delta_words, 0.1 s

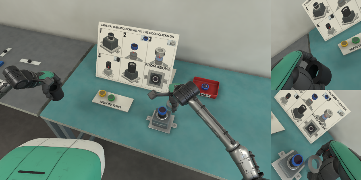R 111 689 497, 0 100 0, 1 0 100, 27, tips 15 16 124, 15 73 125, 6 45 63, -10 42 56, -22 42 51. L -392 663 568, 0 100 0, -18 0 -98, 49, tips 15 -13 124, 23 -78 126, 6 -77 126, -10 -43 56, -22 -42 51. Camera 1636, -5 77 64, 100 6 0

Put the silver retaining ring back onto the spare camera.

R left 28 down 6 away 3 tipaway 0 close 15t502524495i503479494m500500500r500500500l500500500 L right 0 close 15t504458487i498523495m500519494r500501500l500500500
